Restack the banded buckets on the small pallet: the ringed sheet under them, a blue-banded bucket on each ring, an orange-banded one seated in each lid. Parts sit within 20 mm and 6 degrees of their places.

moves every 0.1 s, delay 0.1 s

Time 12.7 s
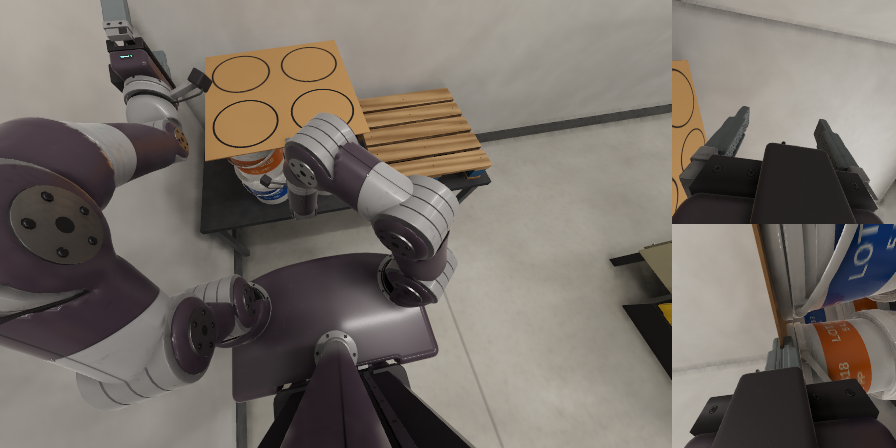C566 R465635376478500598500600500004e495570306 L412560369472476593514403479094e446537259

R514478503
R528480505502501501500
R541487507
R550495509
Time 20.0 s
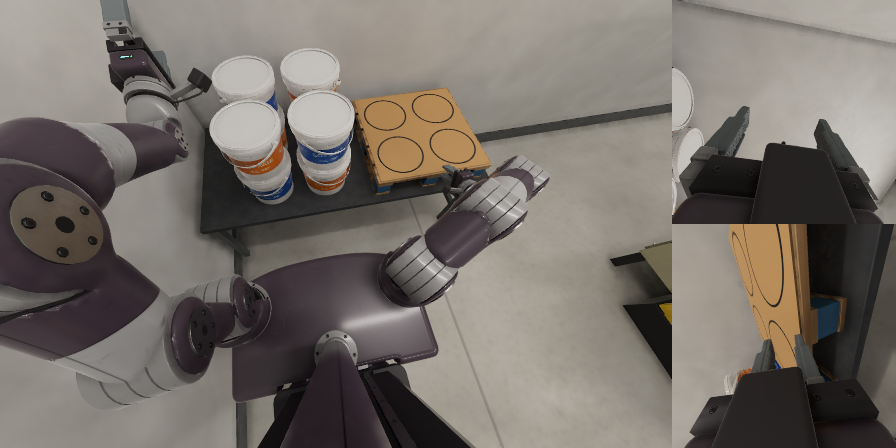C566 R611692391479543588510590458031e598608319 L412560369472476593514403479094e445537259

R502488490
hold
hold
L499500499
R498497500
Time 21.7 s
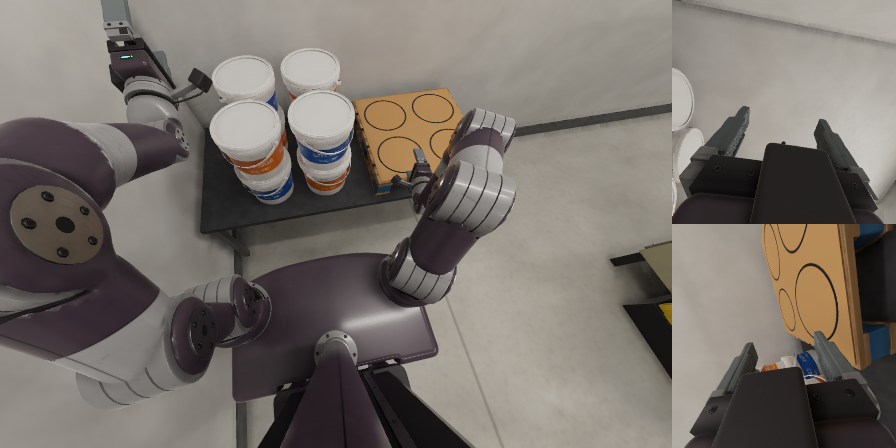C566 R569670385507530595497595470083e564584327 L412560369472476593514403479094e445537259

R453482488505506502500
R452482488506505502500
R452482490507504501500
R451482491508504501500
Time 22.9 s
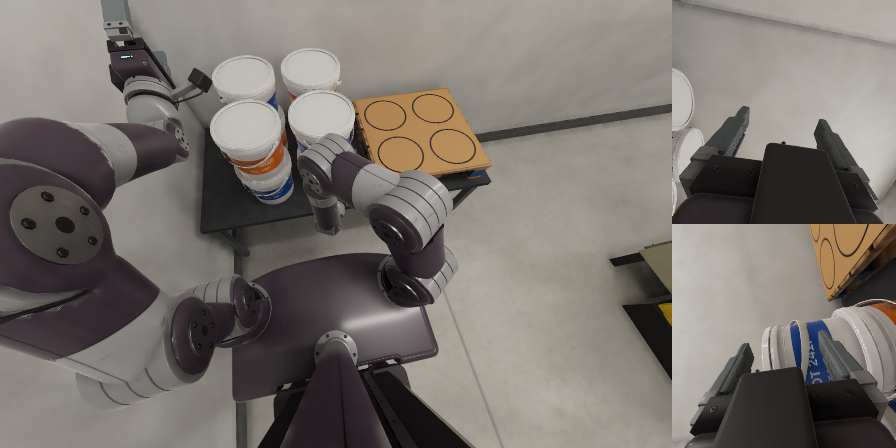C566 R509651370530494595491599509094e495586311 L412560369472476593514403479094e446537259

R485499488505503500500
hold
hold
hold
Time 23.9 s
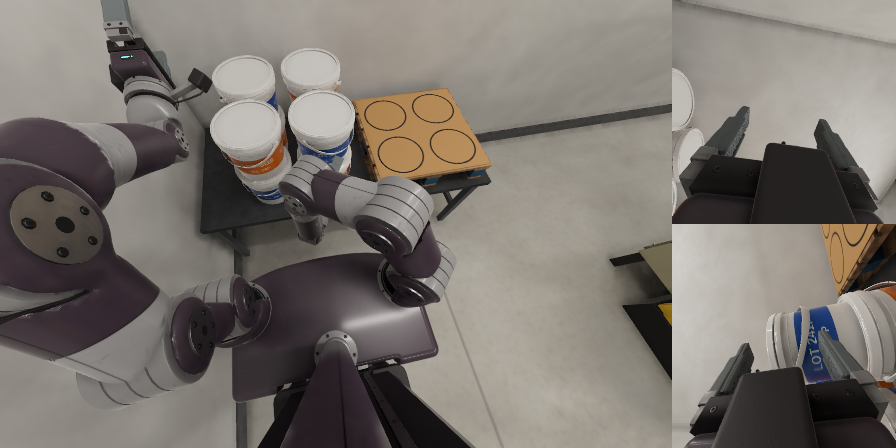C566 R501651364534486593492598518094e488591305 L412560369472476593514403479094e446537259

hold
R503497513
R504496526
R505495531500501500500
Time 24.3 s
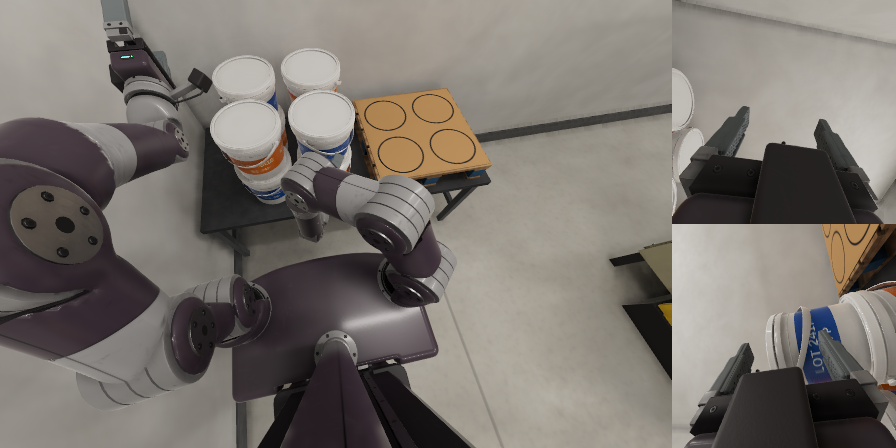C566 R502650368534486593492598518094e489591307 L412560369472476593514403479094e446537260

R503495528
R501496520
R499498513
R498499508
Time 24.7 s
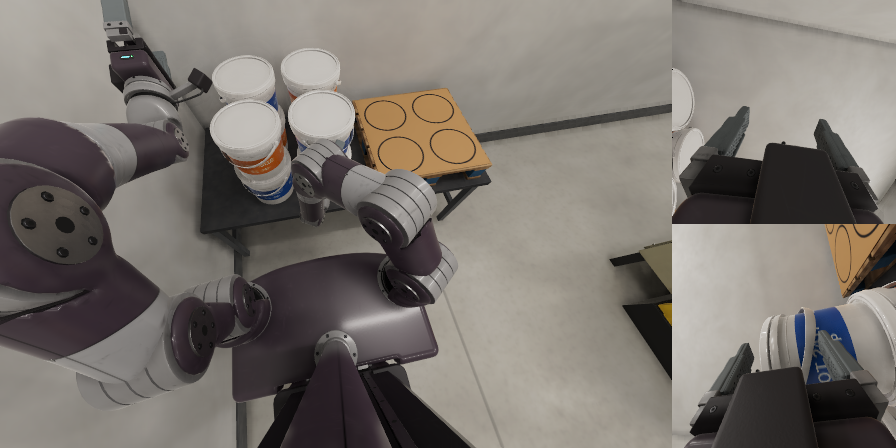C566 R502649378535486593492598518094e493590314 L412560369472476593514403479094e446537259

R498498506499500500500
R501492504497500500500
R505486503496499499500
R509484504495499498500
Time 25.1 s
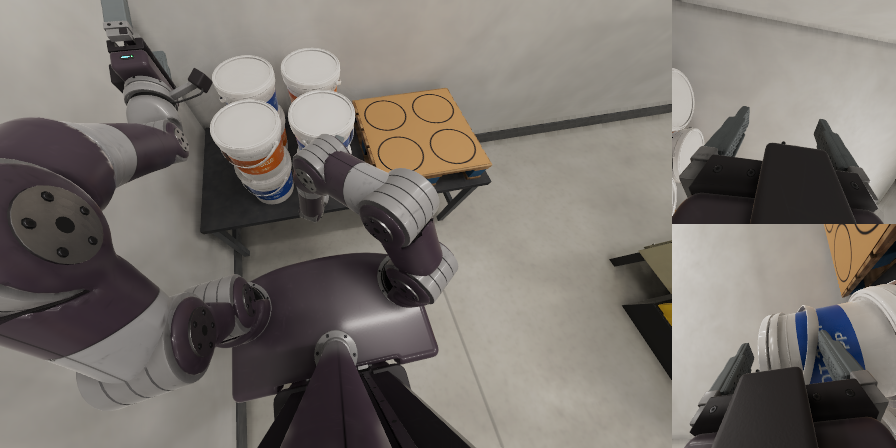C566 R502647381535488593493599515094e494589315 L412560369472476593514403479094e446537259

R512485506493500498500
R513485507493501497500
R514485507493500496500
R513484507492500495500
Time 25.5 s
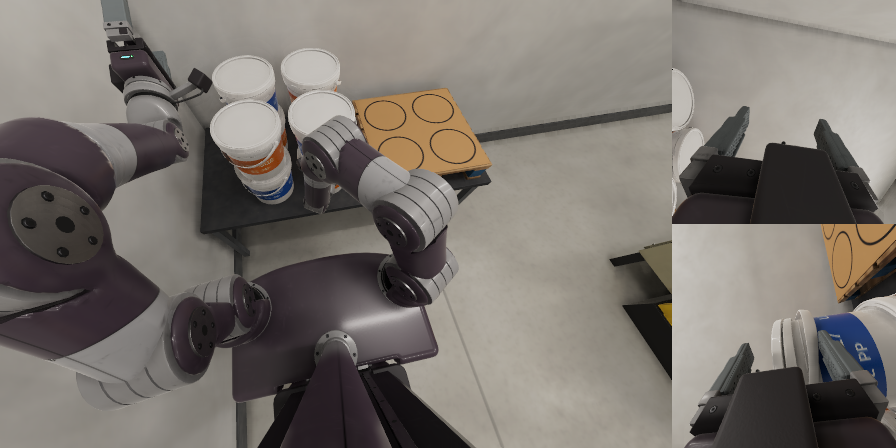C566 R507641384534496594497600505094e499579315 L412560369472476593514403479094e446537259

R512483507491500493500
R509480507491500491500
R506479507491501489500
R501478506490501487500
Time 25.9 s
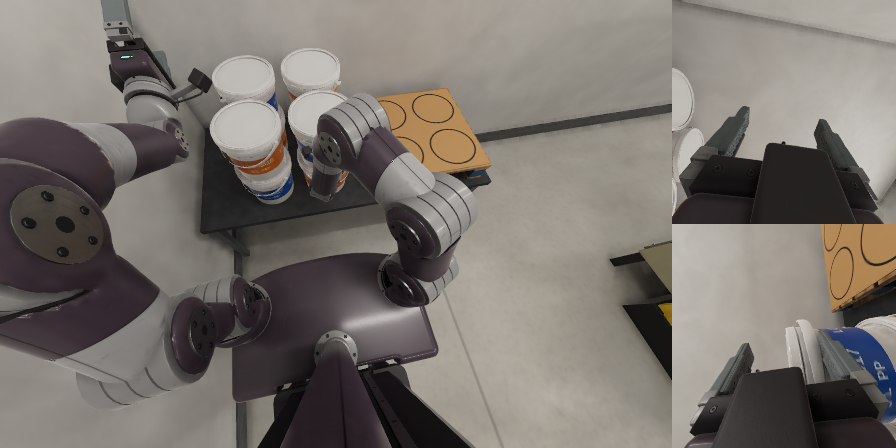C566 R511633387534505594509599492094e506568313 L412560369472476593514403479094e446537259

R497477504490500485500
R493478504491499484500
R490480505492499484500
R488481506492498484500
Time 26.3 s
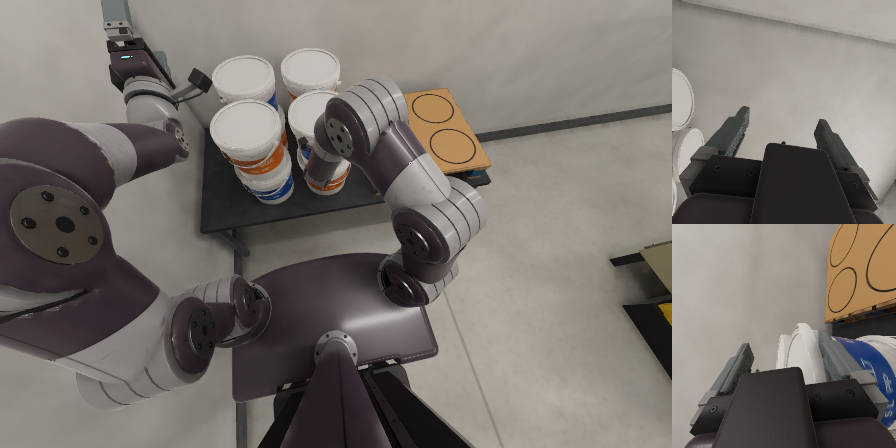C566 R509625390535510593531593478094e509559310 L412560369472476593514403479094e446537259

R486482506492495484500
R487485506491494485500
R488487506489494486493
R488489506487494487500
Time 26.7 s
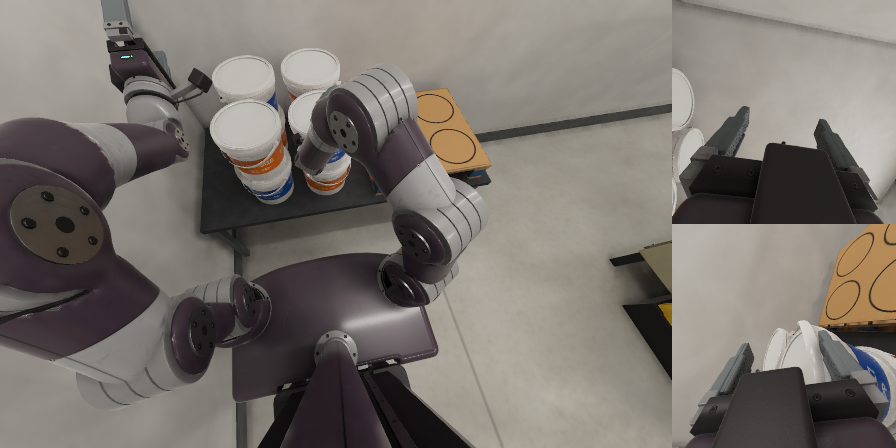C566 R503618393532515594553579469094e510555307 L412560369472476593514403479094e446537259

R489491506487494487484
R489492507487495487500
R489493507486496488492
R488494507486496488500
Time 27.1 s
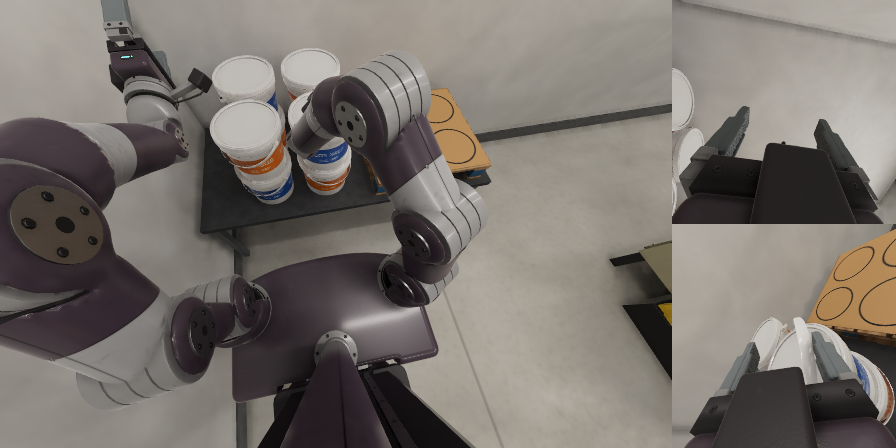C566 R498615396529527592569560460068e512550305 L412560369472476593514403479094e446537259

R488495507486496488490
R487495507485496488500
R487496507485496488488
R487496507486497488500
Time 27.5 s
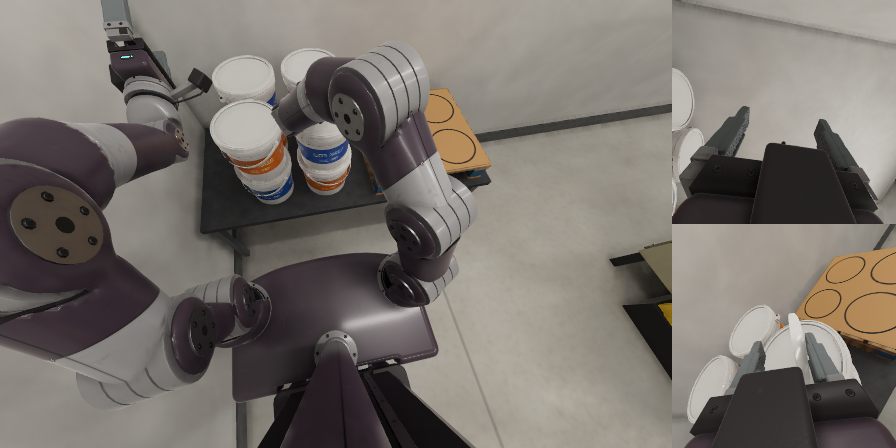C566 R493613399531541586580537453047e511548306 L412560369472476593514403479094e446537259

R486496508486498488500
R484497509485499488500
R485498509486499489500
R491499507489499491500
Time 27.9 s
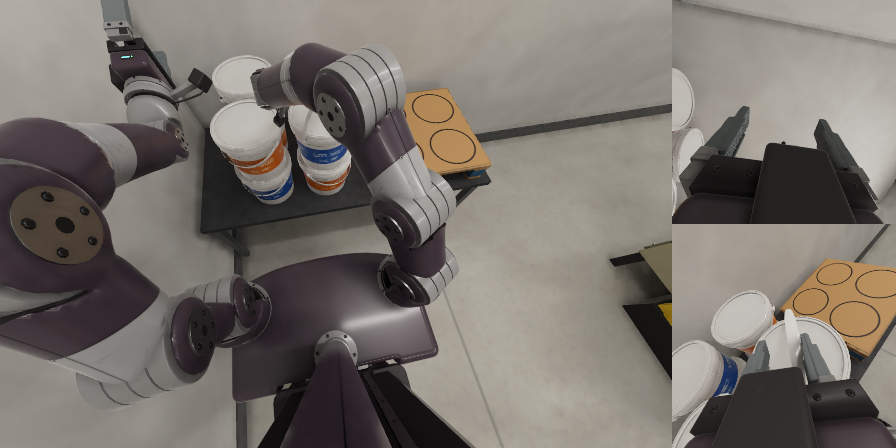C566 R486612403537553576586512450046e507551310 L412560369472476593514403479094e446537259

R500500505492499493500
R510502509
R517506515499499499500
R519510521
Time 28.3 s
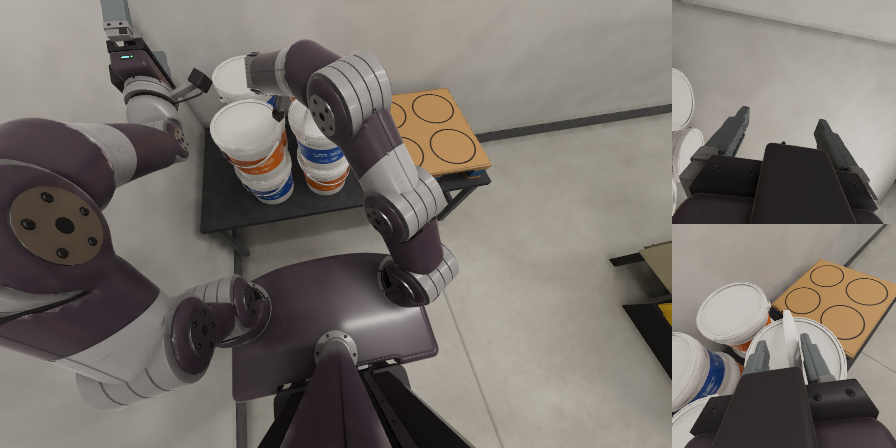C566 R487613407541557571587500450046e504556315 L412560369472476593514403479094e446537259

R516511523
R509507515
hold
R501498499 L501498498501500500500
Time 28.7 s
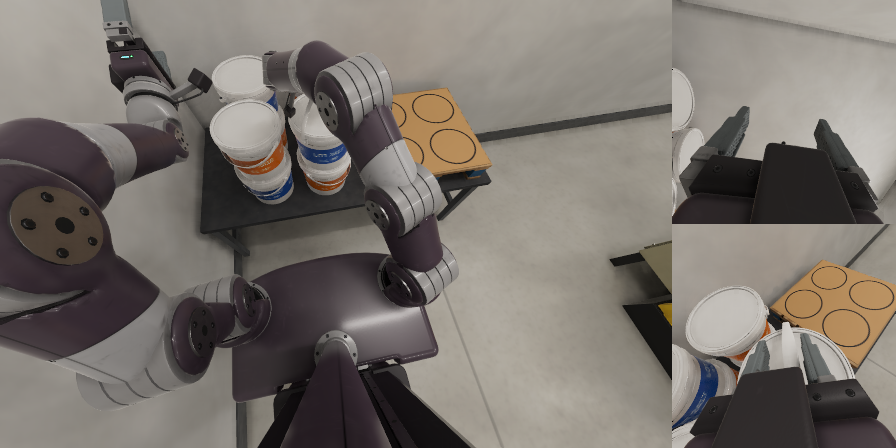C566 R492617414541557571587500450046e506559320 L412560369472476593514403479094e446537259

R501498498500500500460
R501499499500500500460
R501500500500500500465
hold
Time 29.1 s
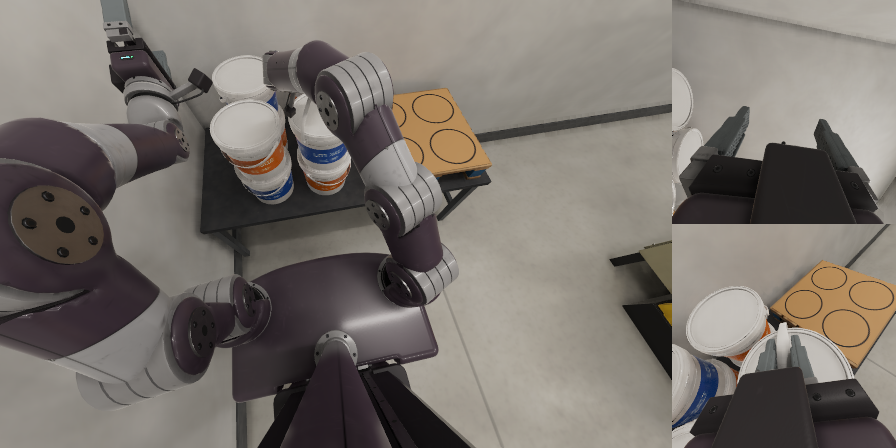C566 R492617414541557571587499450021e506559320 L412560369472475593514403478094e446537259

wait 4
R501492499
R502485498
R504480497
R508480495
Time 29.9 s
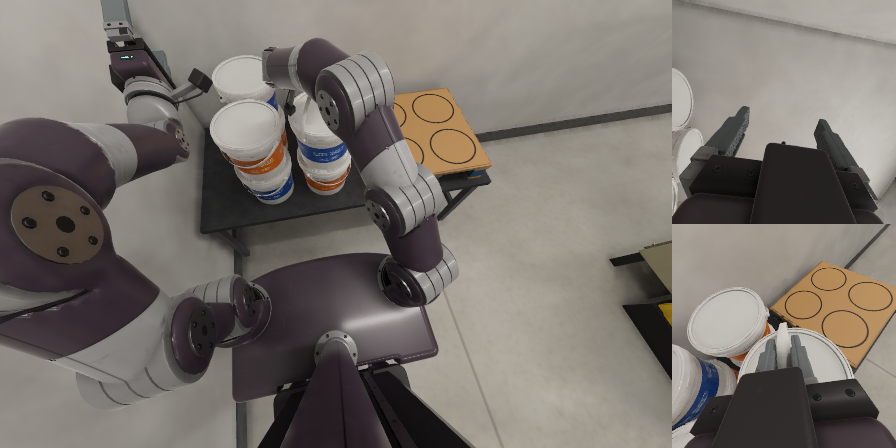C566 R493614414541558571587499450021e506558319 L412560369472475593514403478094e446537259

R513484493
R518489491
R523492493
R526492496
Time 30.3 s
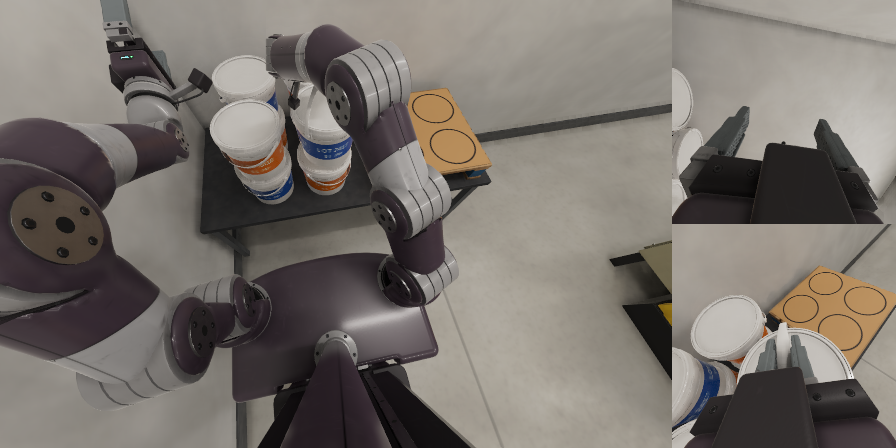C566 R497608412541557571587500451021e510553316 L412560369472475593514403478094e446537259

R524493501
R519494504
R510495504
hold
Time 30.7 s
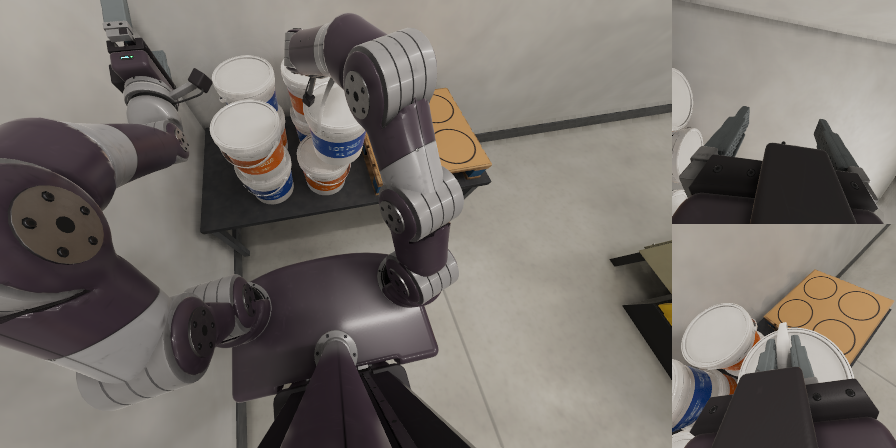C566 R507606412541557571587500451021e515549314 L412560369472475593514403478094e446537259

R501499499
hold
hold
hold
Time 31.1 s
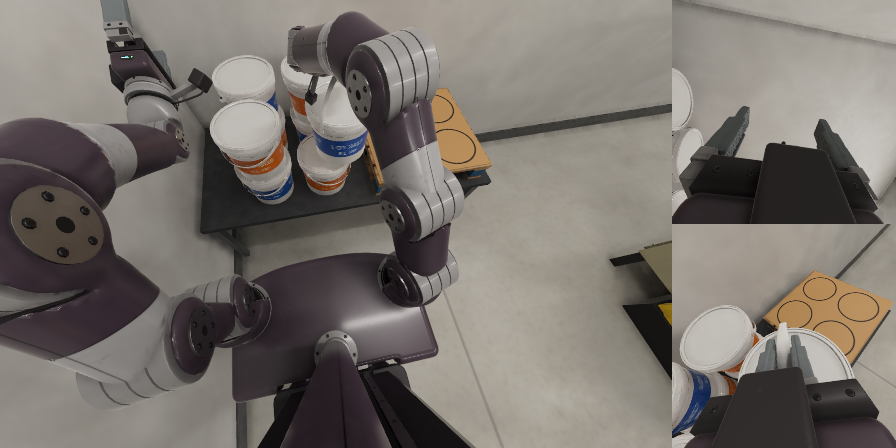C566 R508605413541557571587500450021e516549315 L412560369472475593514403478094e446537259

B501498500
B503494500
B506487500
R502499500 B509479500
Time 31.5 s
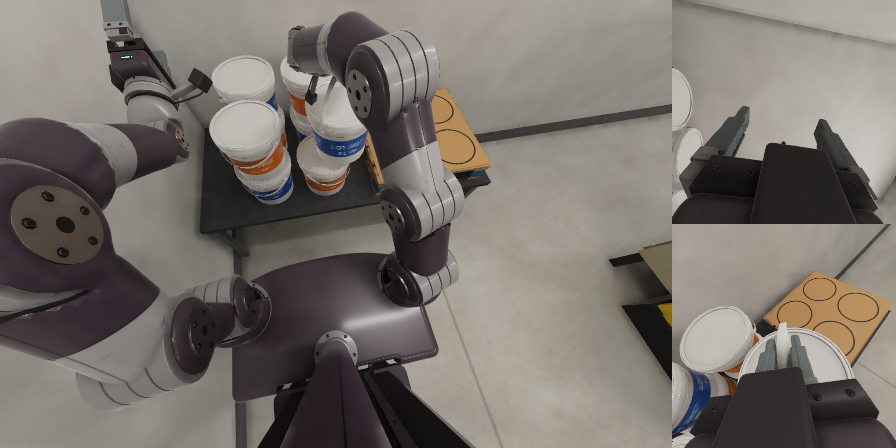C566 R508605413541557571587499450021e516549315 L412560369472475593514403478094e446537260

B512471500
B516464500
B519458500
B521452500
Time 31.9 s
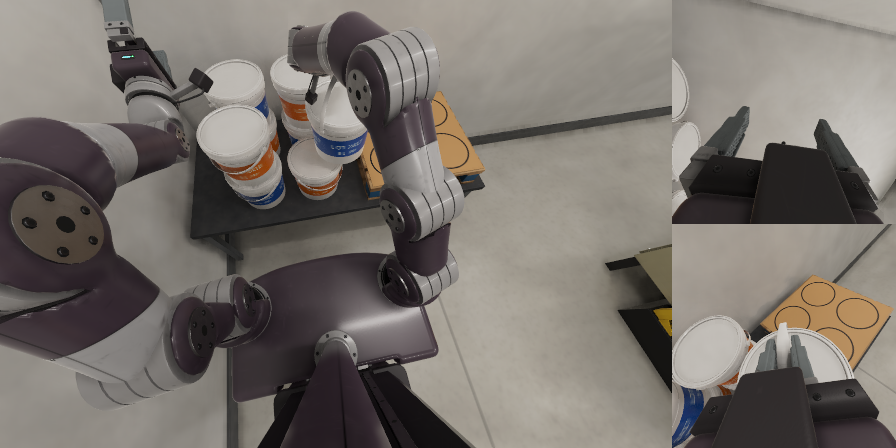C566 R508605413541557571587499450021e516549315 L412560369472475593514403478094e446537260

B523447500
B525444500
B526440500
B528436500
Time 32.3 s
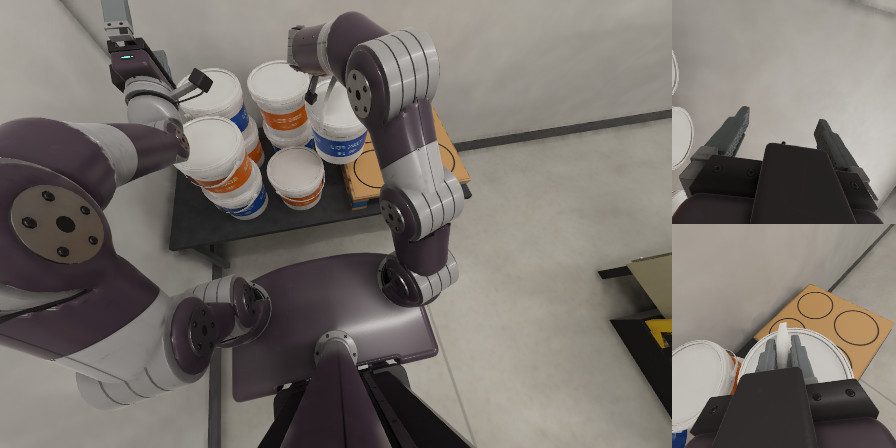C566 R508605413541557571587499450021e516549315 L412560369472475593514403478094e446537259

L502499499 B529434500
B529434500
B529433500
B529434500
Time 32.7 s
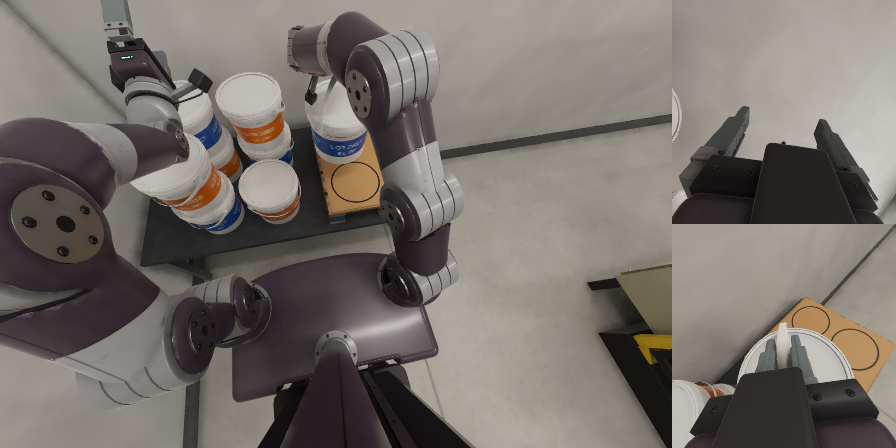C566 R508605413541557571587499450021e516549315 L412560369472475593514403478094e446537259

B529435500
B527438500
B526441501
B525444501
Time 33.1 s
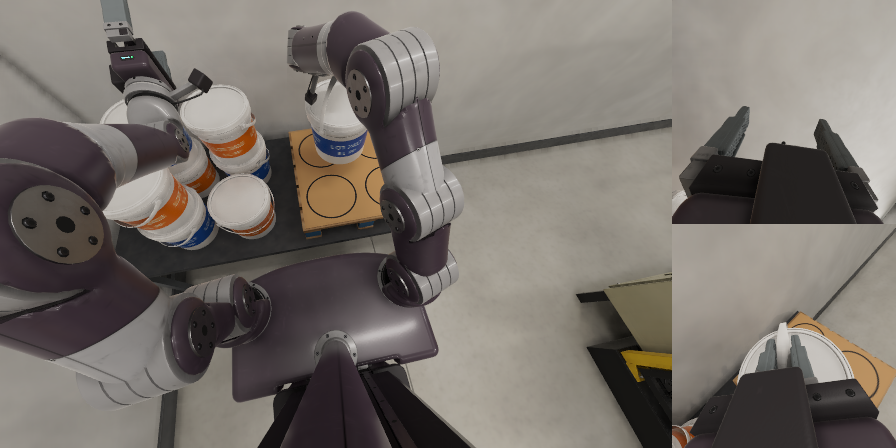C566 R508606413541557571587500450021e515549314 L412560369472475593514403478094e445537259

B522449500
B519455500
B517461500
B515467500
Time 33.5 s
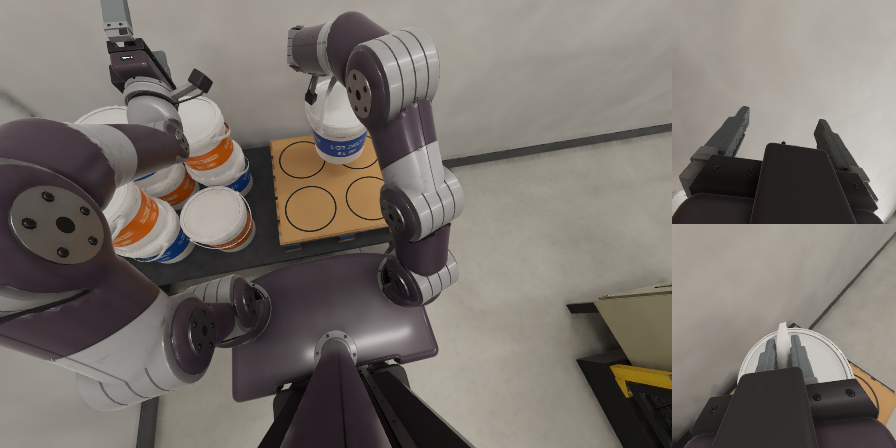C566 R508606412541557571587500450021e515549314 L412560368472475593514403478094e445537258

B512473500
B509480500
B505488500
hold
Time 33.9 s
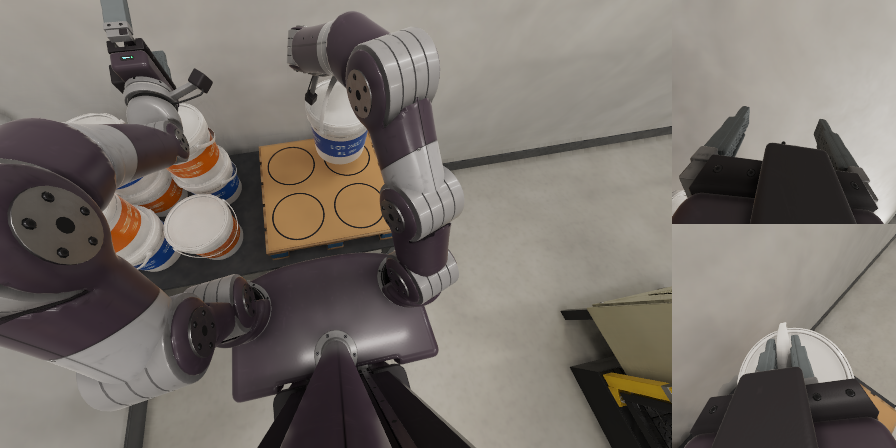C566 R508606412541557571587500450021e515549314 L412560368472475593514403478094e445537259

hold
hold
hold
hold
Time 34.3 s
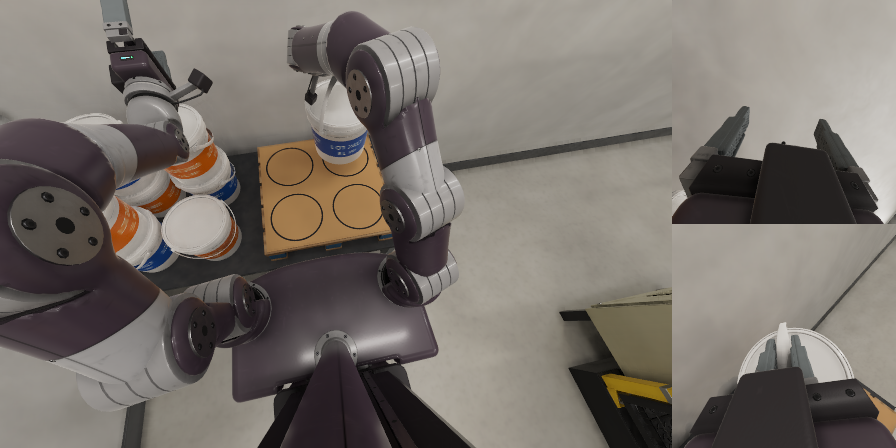C566 R508605413541557571587500450021e516549315 L412560369472475593514403478094e446537259

hold
hold
R501500499
R505508504500501500500
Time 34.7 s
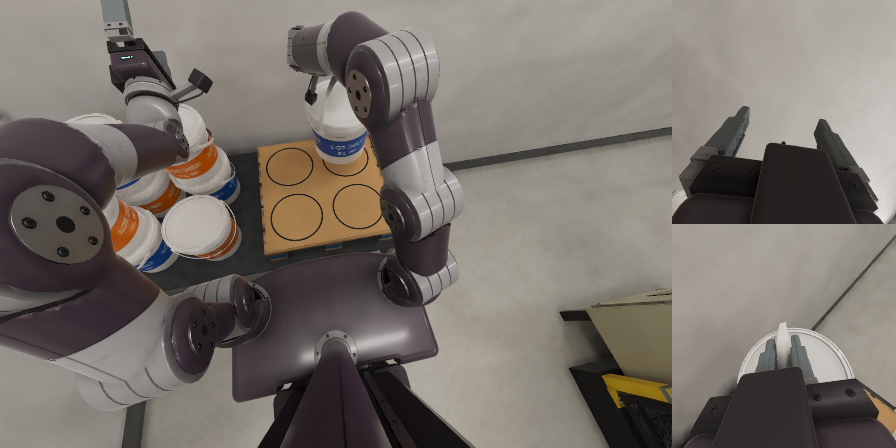C566 R508605413541557571587500450021e516549315 L412560369472475593514403478094e446537259

R509517509500502500500
R511526514500502500500
R512532517500503500500
R512533518500503500500
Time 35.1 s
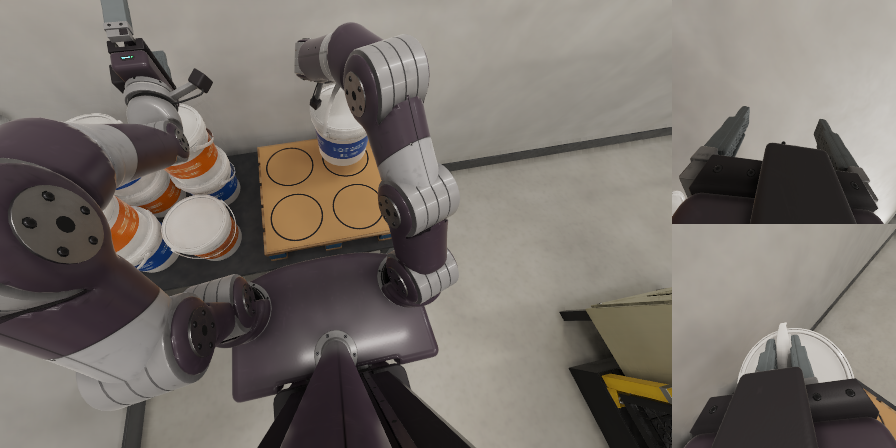C566 R511614418543557570585499448021e515553319 L412560369472475593514403478094e446537259

R510532516500503500500
R507528511500502500500
R503521506500502500500
R501511502
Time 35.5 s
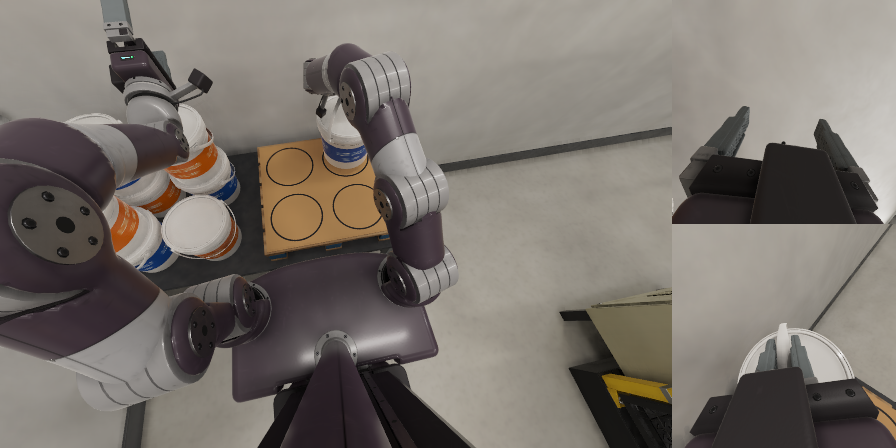C566 R515628424546557568583499444021e514562328 L412560369472475593514403478094e446537259

hold
R501499499
hold
hold
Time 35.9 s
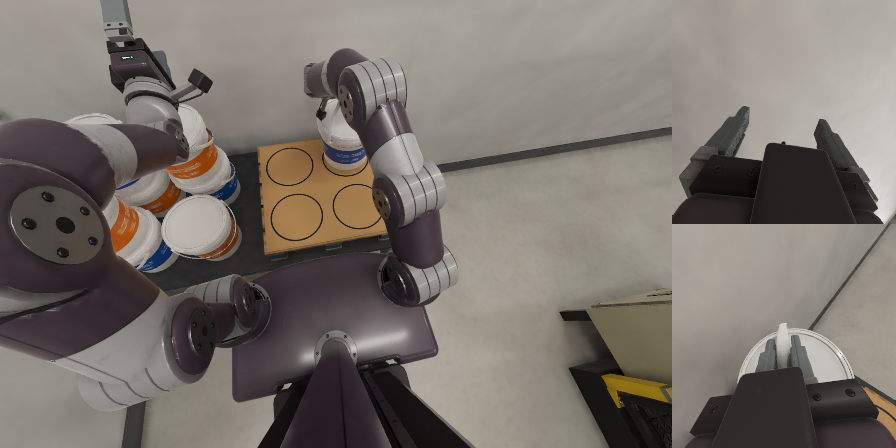C566 R515630425547557567582499443021e513565330 L412560369472475593514403478094e446537259

R500504500
R500509500
R501510500
R501506500
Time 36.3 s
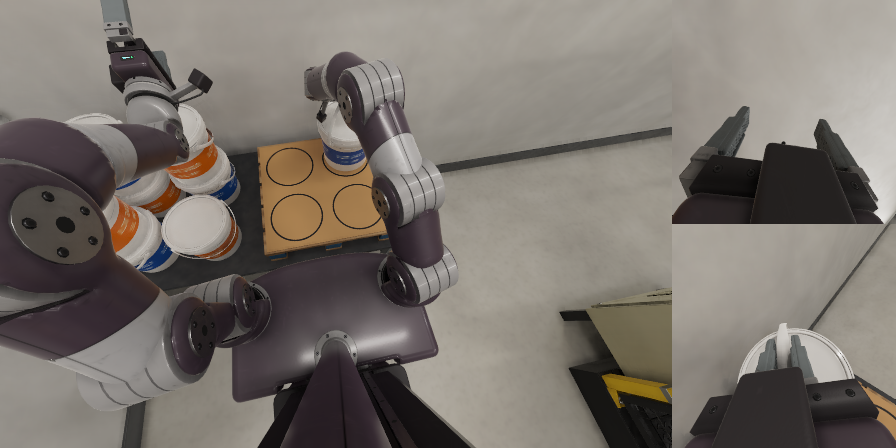C566 R515633425547557567582499443021e513566330 L412560369472475593514403478094e446537259

R501505499
R501505498
R500506497
R499505497
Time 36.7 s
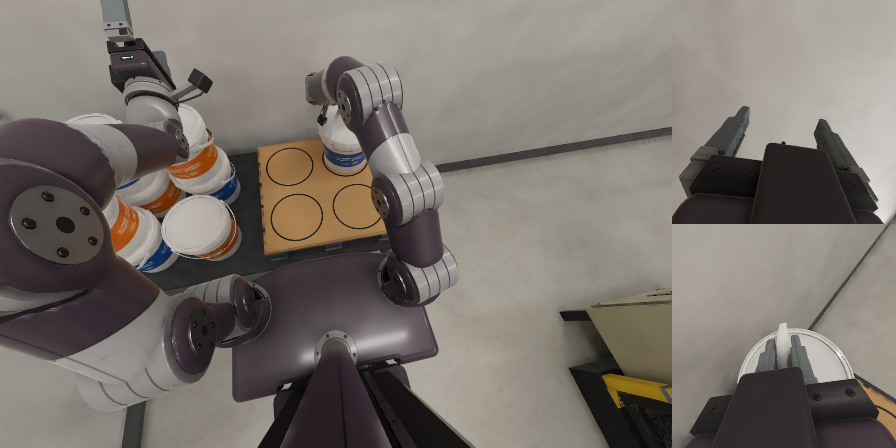C566 R516636425547557568582499443021e513568331 L412560369472475593514403478094e446537259

hold
hold
hold
R501501500500499501525
hold
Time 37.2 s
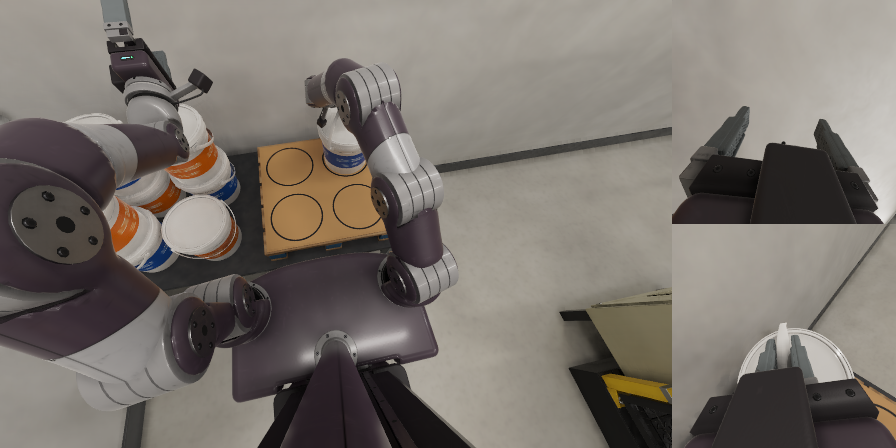C566 R515637425547557568582499443021e512568332 L412560369472475593514403478094e446537259

hold
hold
R502498498
R509498493
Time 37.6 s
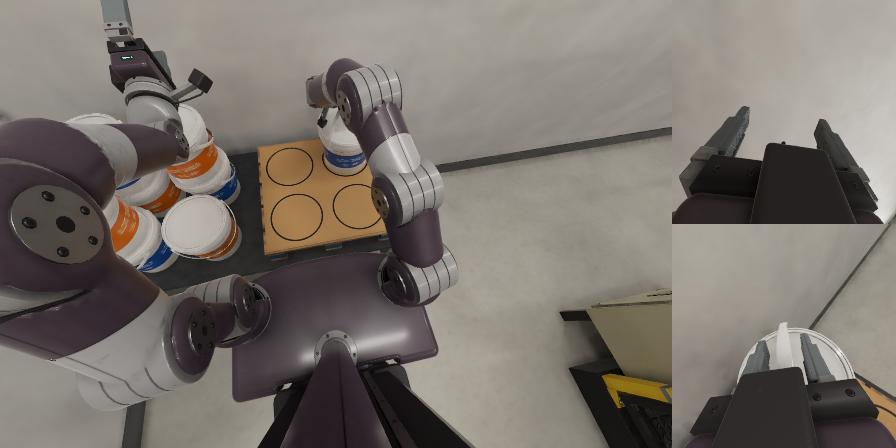C566 R515637425546557568583500444046e513568332 L412560369472475593514403478094e446537259

R517497487
R523496484
R523493483
R520485486
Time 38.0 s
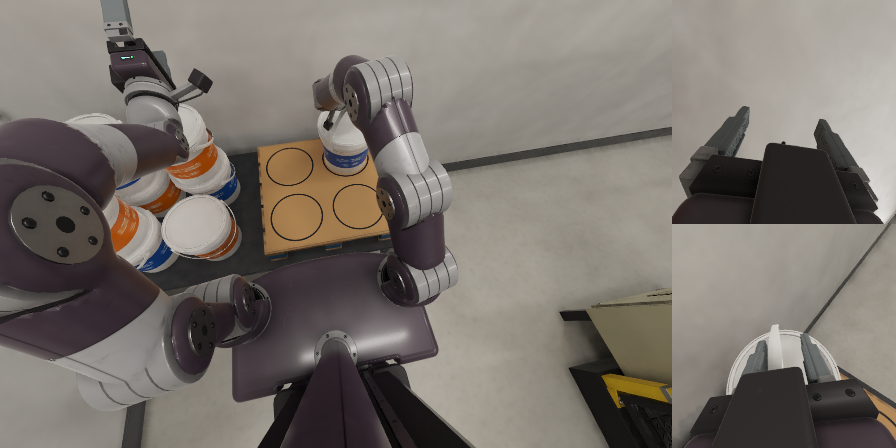C566 R521636421546557568583500444046e516563329 L412560369472475593514403478094e446537259

R515477489
R510473493
R506475495
R503485497
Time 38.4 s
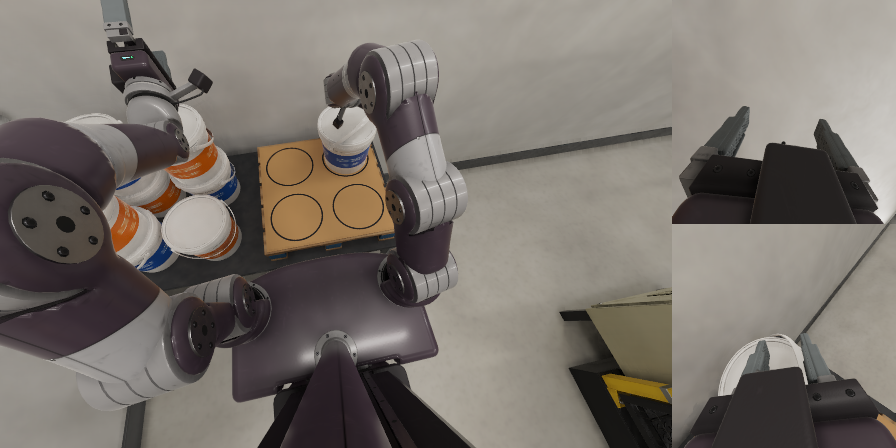C566 R528628416546557568583500444046e521556323 L412560369472475593514403478094e446537259

hold
hold
hold
hold
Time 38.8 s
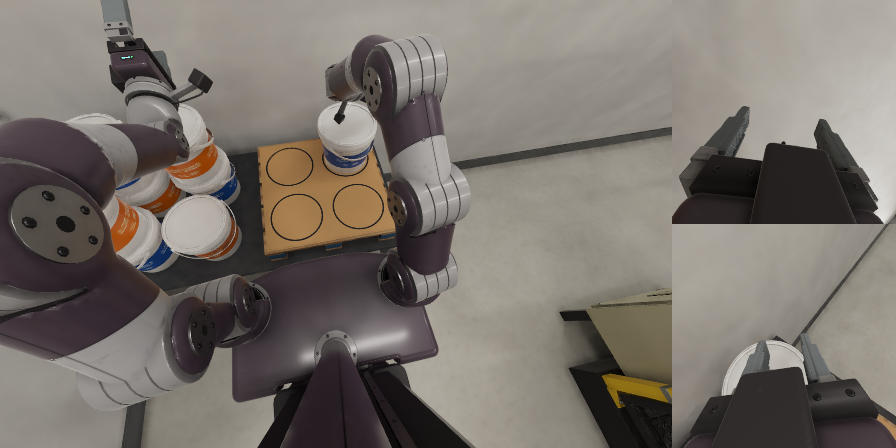C566 R528625416546557568583500444046e522554322 L412560369472475593514403478094e446537259

B499503500
B497509500
B495516500
B492522500
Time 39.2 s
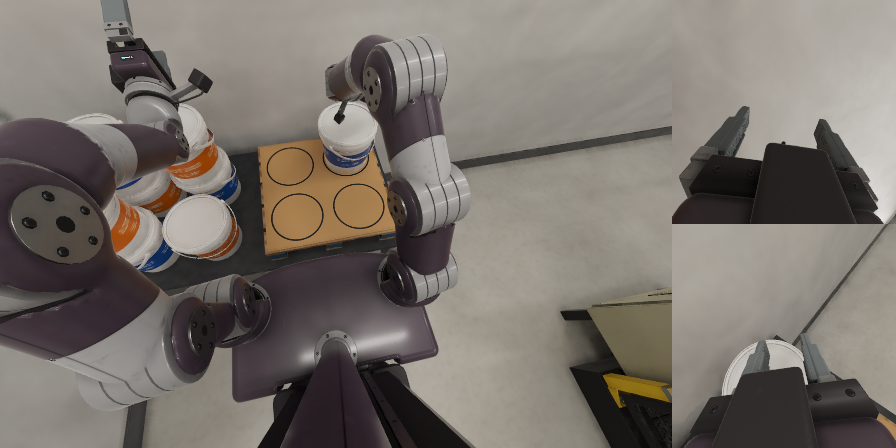C566 R528625415546557568583500444046e521554321 L412560369472475593514403478094e445537259

B490528500
B488535500
B486540500
B484545500
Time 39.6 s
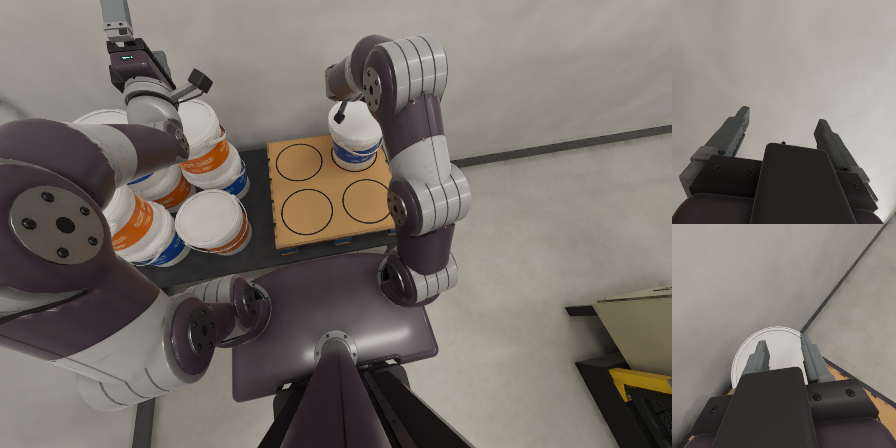C566 R528625415546557568583500444046e521554321 L412560368472475593514403478094e445537259

B482550500
B481555499
B480559499
B479562500
